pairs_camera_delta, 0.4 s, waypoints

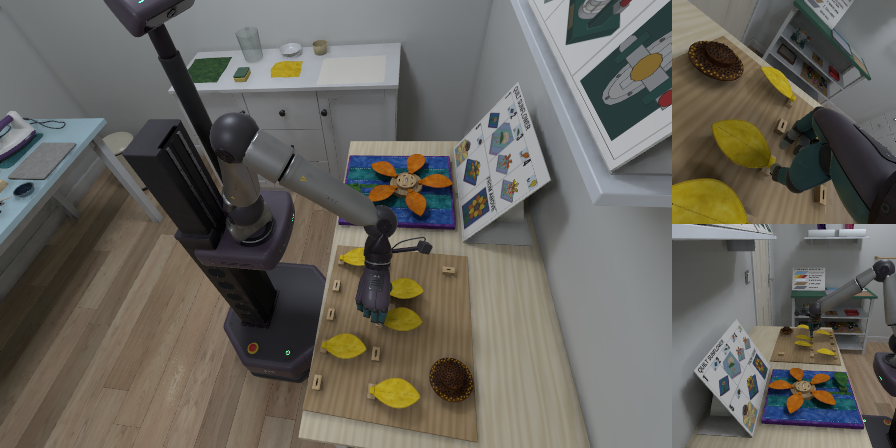R 111 219 856, 10 65 75, -20 75 -63, 12, tips 15 28 124, 15 66 126, 6 44 74, -10 41 66, -21 40 59. Base. Camera 883, -11 -62 -78

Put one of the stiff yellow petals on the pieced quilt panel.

position x=-1 y=+18 z=+25 rotation rx=+0.0 ry=-0.4 rz=-0.3 thumb thumb_x=+0 thumb_y=+0 thumb_z=+0 index index_x=-1 index_y=+1 index_z=-1 middle middle_x=+0 middle_y=+0 middle_z=+0 little little_x=+0 little_y=+0 little_z=-1 | base forward=+0 left=+0 turn_left=+0.0
